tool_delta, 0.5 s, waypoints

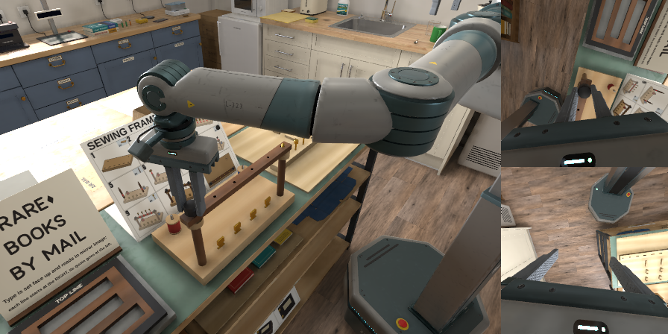R 732 248 1273, 0 100 0, -85 0 -53, 128. L -129 448 443, 0 100 0, -95 0 30, 32. Base. Camera 679, -1 62 79, 100 2 0

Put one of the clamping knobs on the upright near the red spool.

R500500500500500500500 L500500501501500634468 B500500500
